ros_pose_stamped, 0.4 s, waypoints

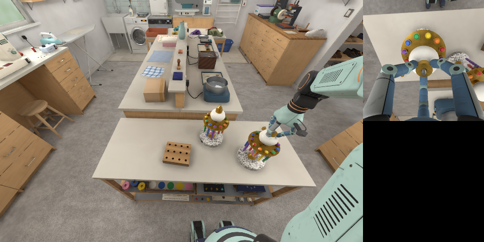R 399 -216 268, 0 1 -100, 58 82 1, 30, tips 0 -22 146, 21 12 147, -19 12 146. Base. Camera 51 210 742, 66 0 -75, 0 -100 0
pose: {position: {x: 0.3987, y: -0.2158, z: 0.2681}, orientation: {x: -0.302, y: -0.953, z: -0.006, w: 0.000}}
gripper: {position: 0.0299}
thumb: {thumb_x: 0.0000, thumb_y: -0.0219, thumb_z: 0.1464}
index: {index_x: 0.0213, index_y: 0.0116, index_z: 0.1466}
middle: {middle_x: -0.0194, middle_y: 0.0116, middle_z: 0.1462}
base: {forward: 0.0000, left: 0.0000, turn_left: 0.000}

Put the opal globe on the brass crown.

pose: {position: {x: 0.3986, y: -0.2157, z: 0.3106}, orientation: {x: -0.304, y: -0.953, z: 0.002, w: -0.003}}
gripper: {position: 0.0390}
thumb: {thumb_x: 0.0000, thumb_y: -0.0273, thumb_z: 0.1466}
index: {index_x: 0.0262, index_y: 0.0140, index_z: 0.1471}
middle: {middle_x: -0.0244, middle_y: 0.0139, middle_z: 0.1466}
base: {forward: 0.0002, left: 0.0005, turn_left: 0.000}
